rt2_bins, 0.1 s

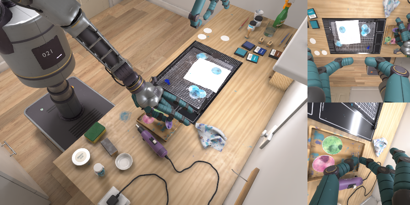R 828 150 67, 58 20 -79, 75 26 61, 0, tips 0 -15 230, 37 125 232, 0 10 233, -37 125 232. L 752 498 401, 0 0 -100, 0 -100 0, 37, tips 0 35 207, 37 -165 206, 0 -30 210, -37 -165 206. Camera 1124 -327 976, -36 46 -81, 78 63 0

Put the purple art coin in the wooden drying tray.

0 128 128 126 128 128 128 255 128 128 128 128 128 128 128 128 128 128 128 128 128 128 128 128 128 128 205 128 128 128 128 128 128 128 128 128 128 128 128
